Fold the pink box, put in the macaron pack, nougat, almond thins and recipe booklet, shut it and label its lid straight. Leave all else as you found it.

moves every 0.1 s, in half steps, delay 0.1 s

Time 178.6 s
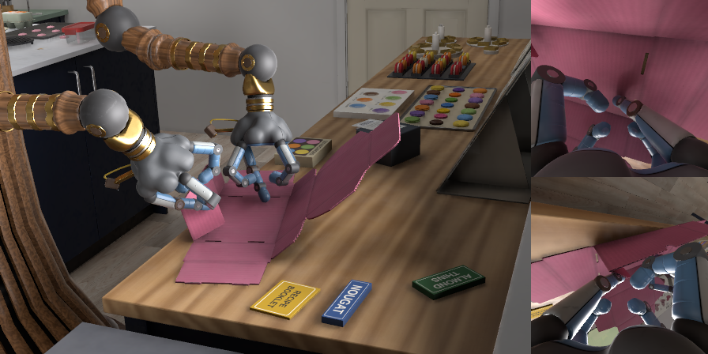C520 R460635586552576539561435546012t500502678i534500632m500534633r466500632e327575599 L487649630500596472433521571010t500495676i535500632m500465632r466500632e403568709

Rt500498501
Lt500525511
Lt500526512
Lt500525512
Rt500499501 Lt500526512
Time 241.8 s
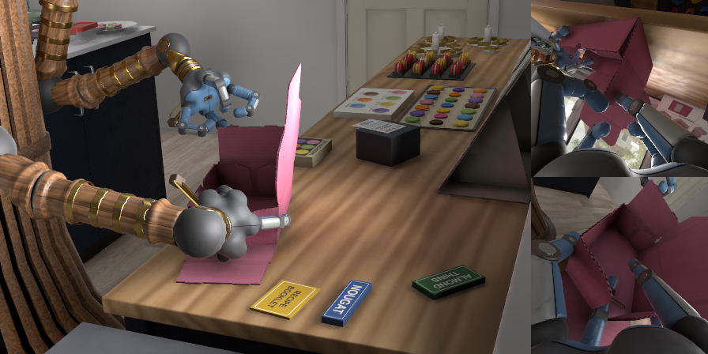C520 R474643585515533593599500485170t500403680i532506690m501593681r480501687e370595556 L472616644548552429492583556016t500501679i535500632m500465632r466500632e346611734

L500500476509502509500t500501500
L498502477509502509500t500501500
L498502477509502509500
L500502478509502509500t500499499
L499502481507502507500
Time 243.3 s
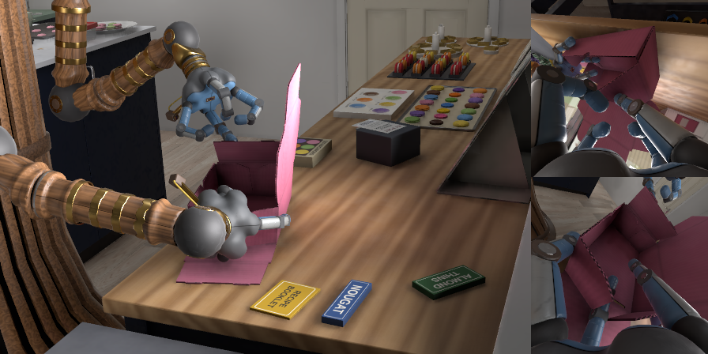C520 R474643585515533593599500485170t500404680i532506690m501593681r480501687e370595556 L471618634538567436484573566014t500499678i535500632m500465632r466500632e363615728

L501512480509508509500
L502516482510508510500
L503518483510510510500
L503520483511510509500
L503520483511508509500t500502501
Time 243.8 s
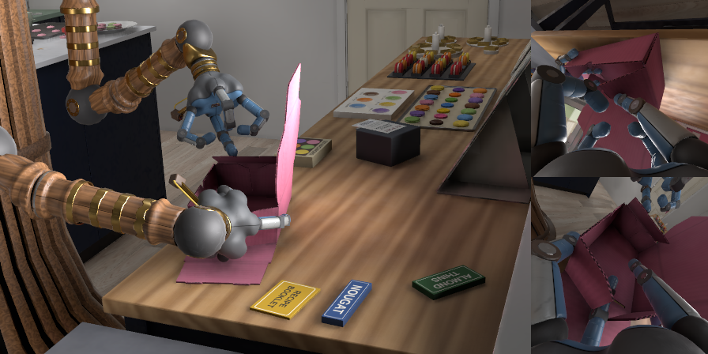C520 R474643585515533593599500485170t500404680i532506690m501593681r480501687e370595556 L472623629526575439484566574014t500499678i535500632m500465632r466500632e375617724

L501520487511508509500
L500522493511506509500
L502520496510506508500
L502516499508504504500
L501512502507502503500t500503502
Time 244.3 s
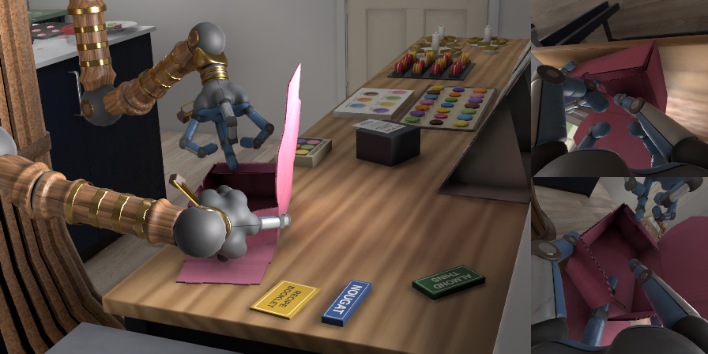C520 R474643585515533593599500485170t500404680i532506690m501593681r480501687e370595556 L472629626516582446484556581014t500499678i535500632m500465632r466500632e385617720

L501506502504502502500t500503502
L501502502
Lt500504503
hold
Lt500504502
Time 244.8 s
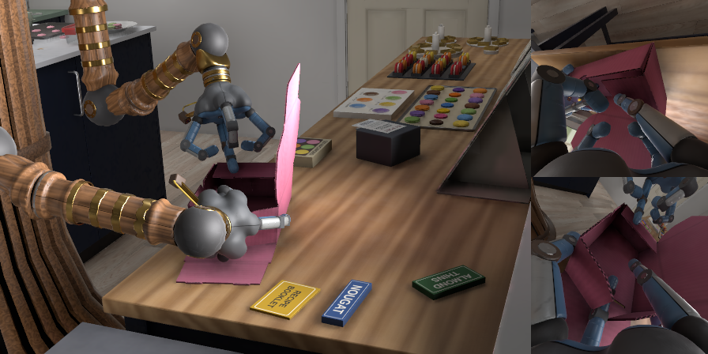C520 R474643585515533593599500485170t500404680i532506690m501593681r480501687e370595556 L472630626515584448484554582014t500499679i535500632m500465632r466500632e387617720

Lt500504502
Lt500501500
L500494503t500505502
L500484503499502498500t500503501
L500474507497504500500t500505502
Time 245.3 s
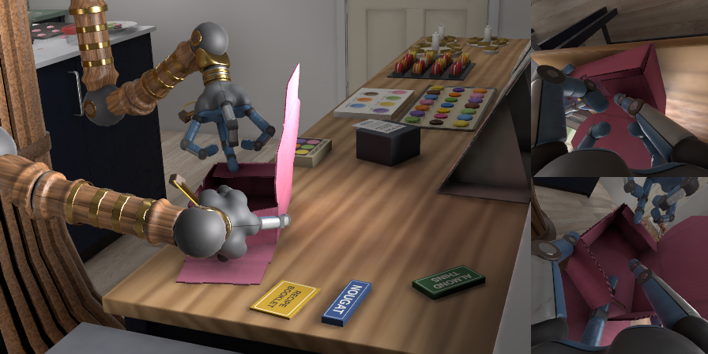C520 R474643585515533593599500485169t500404680i532506690m501593681r480501687e370595556 L472629627515584447484554582016t500500679i535500632m500465632r466500632e387617720

L502466510496506498500
L504466517496506498500t500502501
L505468521496506498500
L507472527495508496500
L506476533492510496500t500499500
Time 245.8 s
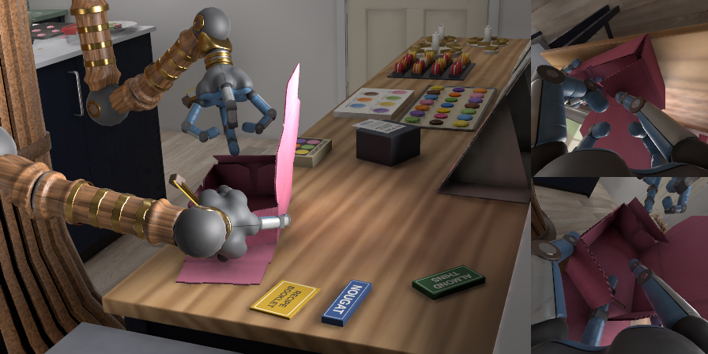C520 R474643585515533593599500485169t500404680i532506690m501593681r480501687e370596556 L473620631514581444490558581019t500503680i535500632m500465632r466500632e389617719

L508480539492512496500
L507486541493512497500t500498499
L508494543493510497500t500498499
L507500541492510496500t500498499
L508504543492512496500
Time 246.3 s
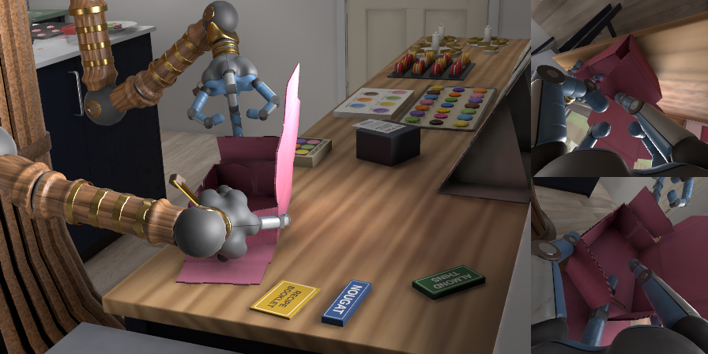C520 R474643585515533593599500485169t500404680i532506690m501593681r480501687e370595556 L475616641511577437501564577016t500501679i535500632m500465632r466500632e387617721

L510510546493512497500t500499499
L512514548493512497500
L508514546492510496500
L508514543492510496500
L508518539495508496500
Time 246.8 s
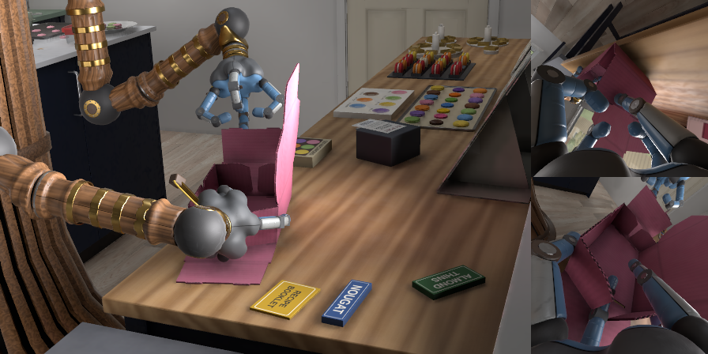C520 R474643585515533593599500484169t500404680i532506690m501592681r480501687e369596556 L477619654506571430512569571015t500500678i535500632m500465632r466500632e383617723

L508522536496506498500
L508524536497506500500
L509528533496506498500
L509530530496506498500
L508532529498506497500
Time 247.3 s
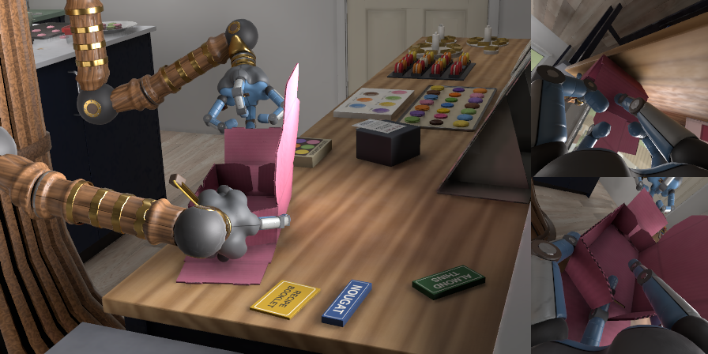C520 R474643585515533593599500485169t500404680i532506690m501592681r480501687e370595556 L480626663503568427518572567015t500500678i535500632m500465632r466500632e382617724

L508532526498506497500
L506528523497504500500
L505522518
L504512512499502498500
L501504504
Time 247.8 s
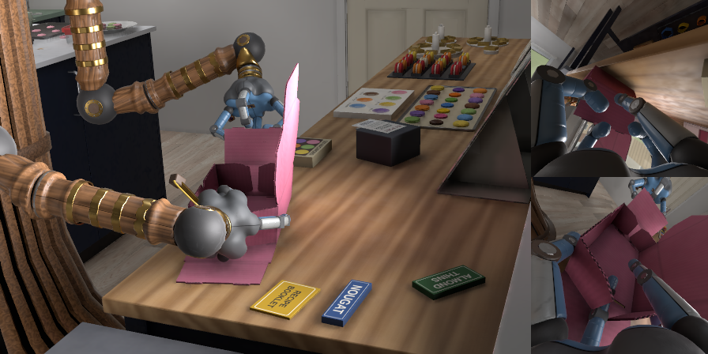C520 R474643585515533593599500485169t500404680i532506690m501592681r480501687e370595556 L482633669501566425522573564015t500500678i535500632m500465632r466500632e382617725

hold
L498500501
hold
Lt500514505m500507502
hold
Lt500514505m500507502
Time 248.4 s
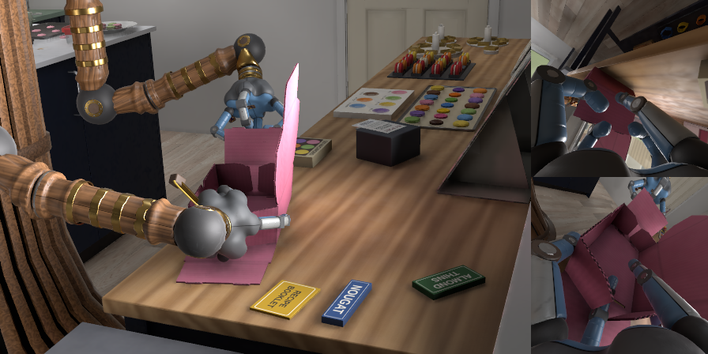C520 R474643585515533593599500485169t500404680i532506690m501592681r480501687e370595556 L482634670501566425523573564019t500507681i535500632m500468633r466500632e381617725

Lt500515504m500507502
Lt500515503m500507502
Lt500515503m500507502
Lt500514502m500507501
Lt500507500m500506502
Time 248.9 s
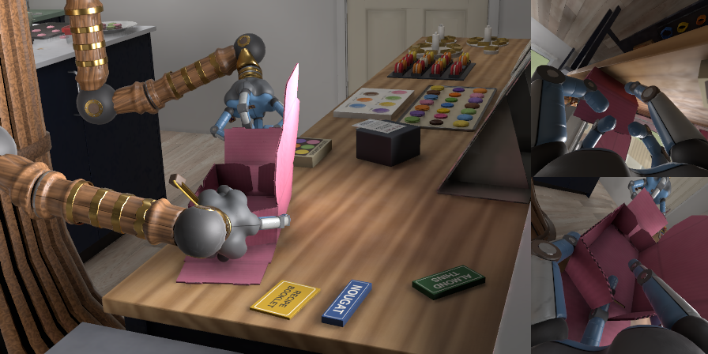C520 R474643585515533593599500485169t500404680i532506690m501592681r480501687e370595556 L482634670501566425523573564032t500530687i535500632m500479637r466500632e382617725

Lt500502499m500504503
Lt500497498m500502504
Lt500495497m500500505
Lt500495497m500499505
Lt500495497m500499505
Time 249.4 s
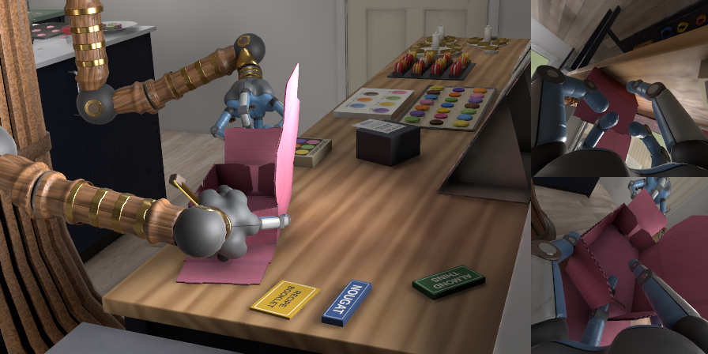C520 R474643585515533593599500485169t500404680i532506690m501592681r480501687e370595556 L482634670501566425523573564028t500531684i535500632m500483642r466500632e382617725

Lt500494496m500499505
Lt500494496m500498505
Lt500494496m500498505
Lt500496497m500498505
Lm500498505
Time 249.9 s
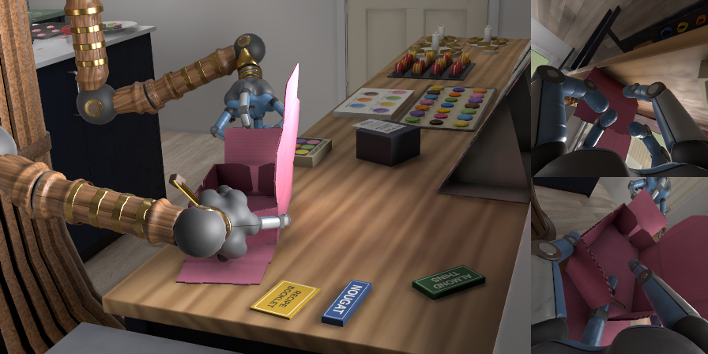C520 R474643585515533593599500485169t500404680i532506690m501592681r480501687e370595556 L482634670501566425523573564022t500521679i535500632m500480650r466500632e382617725

Lm500498505
Lm500498505
Lm500497505
Lm500497505
Lm500497505
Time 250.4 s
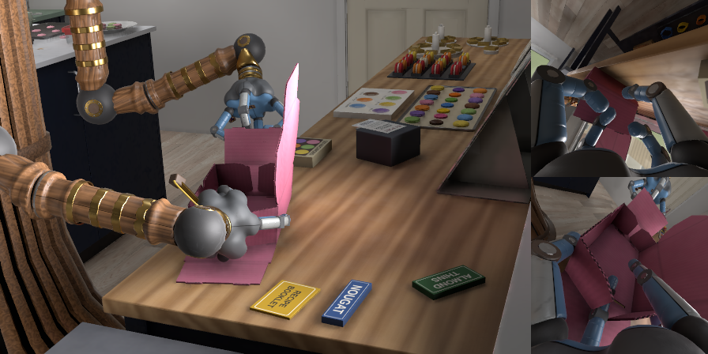C520 R474643585515533593599500485169t500404680i532506690m501592681r480501687e370595556 L482634670501566425523573564024t500520677i535500632m500477658r466500632e382617725

Lm500497505
Lm500497505
Lm500497505
Lm500496505
Lm500496505
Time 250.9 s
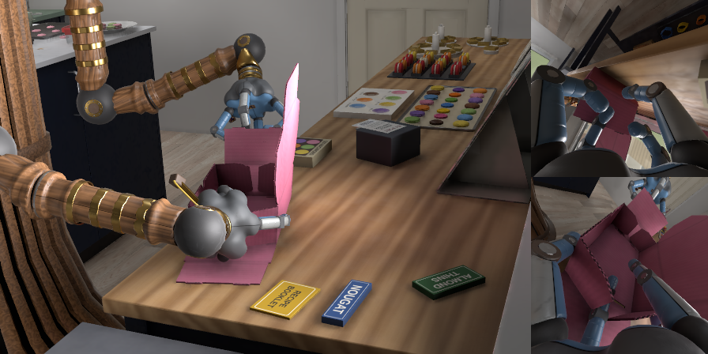C520 R474643585515533593599500485169t500404680i532506690m501592681r480501687e370595556 L482634670501566425523573564029t500520677i535500632m500472666r466500632e382617725

Lm500496504
Lm500496504
Lm500495504
Lm500495504
Lm500495504
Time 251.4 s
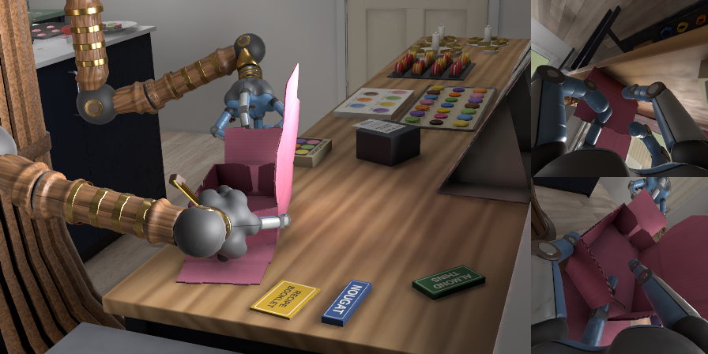C520 R474643585515533593599500485169t500404680i532506690m501592681r480501687e370595556 L482634670501566425523573564035t500520677i535500632m500465673r466500632e382617725

L500498497m500496504
L501498492m500496504
L500496486501500502500m500496503
L499494481
L497492478
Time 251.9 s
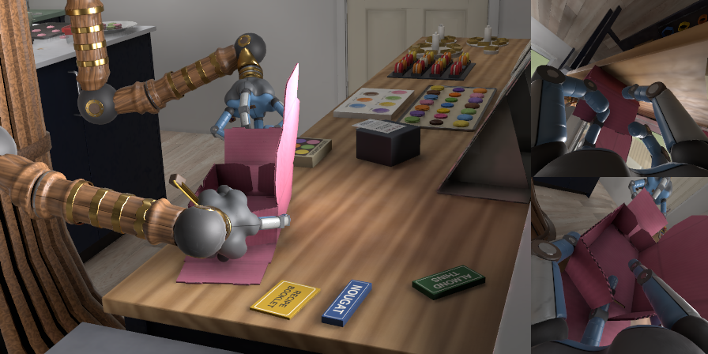C520 R474643585515533593599500485169t500404680i532506690m501592681r480501687e370595556 L482633667500566425522573565042t500520677i535500632m500458679r466500632e382617725

L496488473501500502500
L495488472
L496488473503500500500
L493490473m499500500
L492490471503500500500
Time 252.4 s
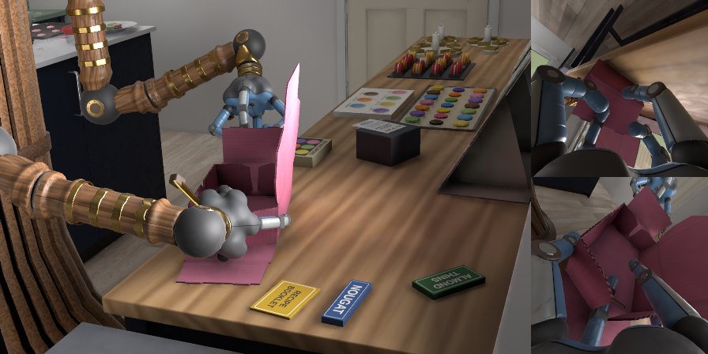C520 R474643585515533593599500485169t500404680i532506690m501592681r480501687e370595556 L481630660500567426521572566042t500520677i535500632m500458679r466500632e384617724

L494490470m499499500
L494490470503500500500
L494494470504500502500m500498500
L495496472504500502500m501498501
L495500472506498501500m502498501
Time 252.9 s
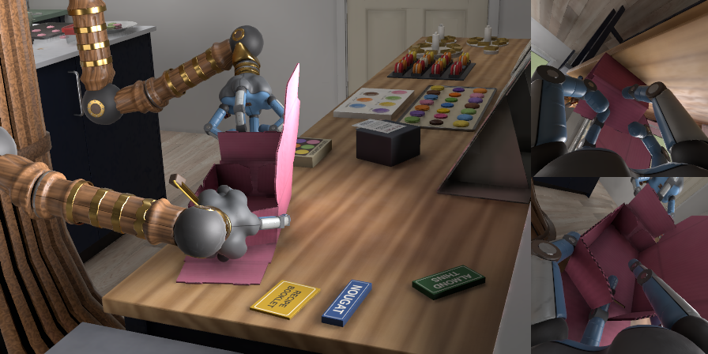C520 R474643585515533593599500485169t500404680i532506690m501592681r480501687e370595556 L480628652499570428520570568043t500520677i535500632m499458679r466500632e386617723

L494502470507498503500m502498501
L493504469508500504500
L492508471510500503500m501500500
L493510473513498501500m500501500
L494514477514498500500m499501500
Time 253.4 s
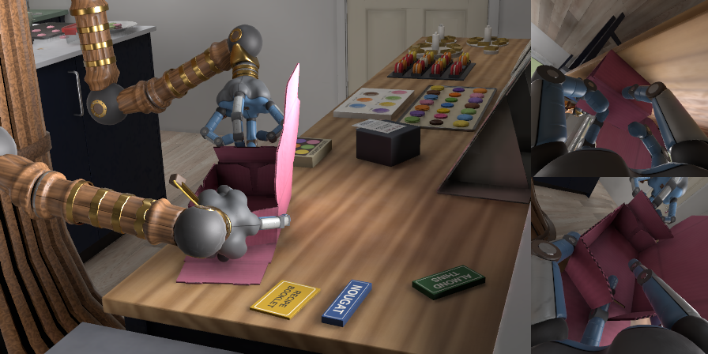C520 R474643585515533593599500485169t500404680i532506690m501592681r480501687e370595556 L478630644497575434518565574044t500520677i535500632m501457679r466500632e389617722

L494514485514498500500m498502499
L493512490512498499500m497503499
L495508493507500500500m498504499
L498504497504500499500
Lm500503500
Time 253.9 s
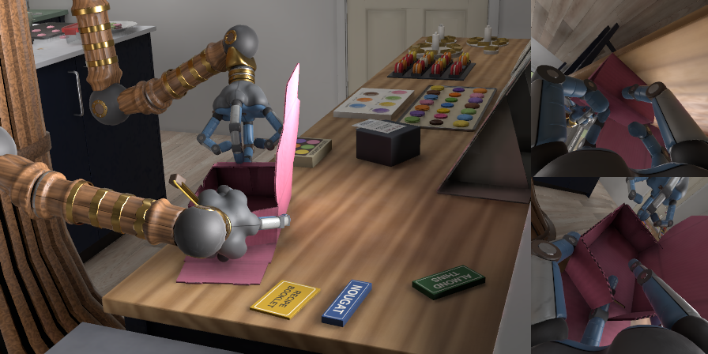C520 R474643585515533593599500485169t500404680i532506690m501592681r480501687e370596556 L477633640498581442517557580042t500520677i535500632m499458679r466500632e391617721

Lm501502500
Lm503501500
Lm504499500
L497502500506500501500m504498500
L498504497510500500500m504498500
L497504495512500499500m502498500
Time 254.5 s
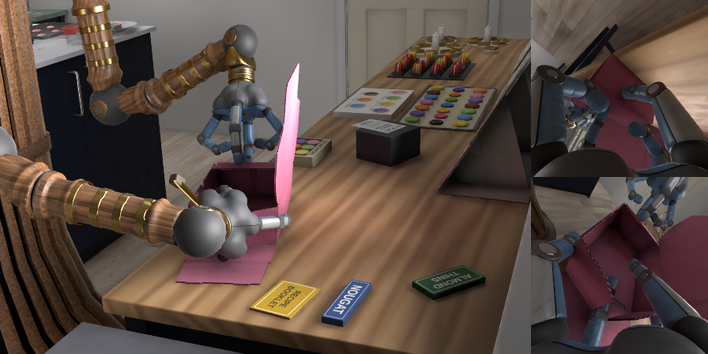C520 R474643585515533593599500485169t500404680i532506690m501592681r480501687e369596556 L477633640498583444517556581043t500520677i535500632m501458679r466500632e391617720

L497504495513500501500m500499500
L498504497516500501500m497499501
L498504494517500500500m495500501
L498504494517498500500m493501501
L499504496517498500500m494502501
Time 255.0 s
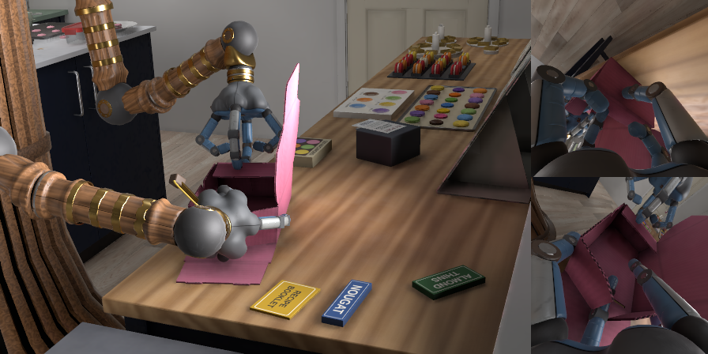C520 R474643585515533593599500485169t500404680i532506690m501592681r480501687e370596556 L476634639498589455516545588044t500520677i535500632m500456679r466500632e396616718

L499504498516500499500m496504500
L499504498516500499500m500505499
L499506498517500500500m504505498
L500504497517500500500m509505497
L499504498517500500500m512504496
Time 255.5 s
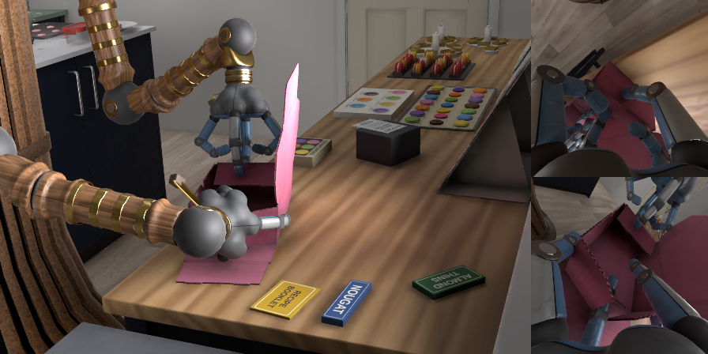C520 R474643585515533593599500485169t500404680i532506690m501592681r480501687e370596556 L476636639499595469516531594042t500520677i535500632m496458679r466500632e401615715

L498500494513500501500m512502497e530494494
L500494490508500501500m508500498e537492504
L503494493507500500500t500498498m501497502e538492512
L502500499507500500500t500493495m492496504e538492520
L499508506507500500500t500492494m488497504e536494526
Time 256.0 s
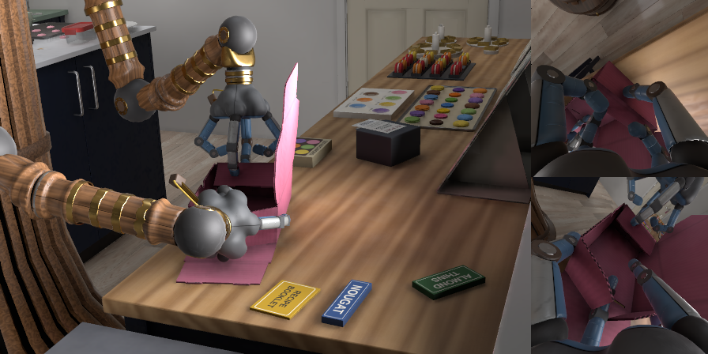C520 R474643585515533593599500485169t500404680i532506690m501592681r480501687e369595556 L476635637498598479515521597042t500522678i535500632m509460676r466500632e409614715

L500504500507500500500t500490493m487498503e549488532
L499500496510500500500t500489492m487500501e571478538
L497504502511500502500t500489492m489502500e574476539
L497506502510500503500e554480525
L497502500507500503500
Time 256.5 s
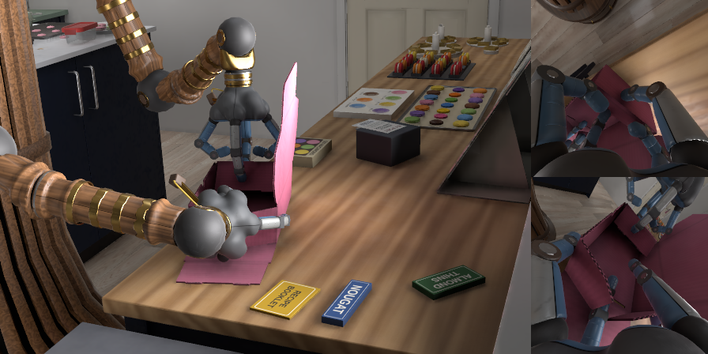C520 R474643585515533593599500484168t500404680i532506690m501592681r480501687e369596556 L476636638499599488515512598041t500515672i535500632m492454681r466500632e423610724

hold
hold
L498498497500500500500t500500503m510508498
Lt500500504m510508502
Lt500500504
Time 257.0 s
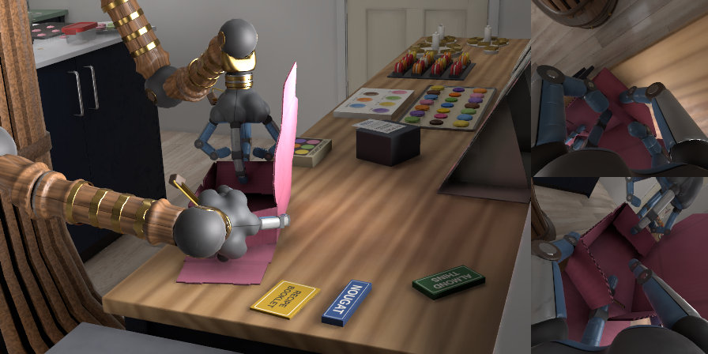C520 R474643585515533593599500484168t500404680i532506690m501592681r480501687e369596556 L476637639498600491515509599039t500513672i535500632m491455681r466500632e426608725

Lt500499502
Lt500498501m503504500
Lt500498499
Lt500497497
hold
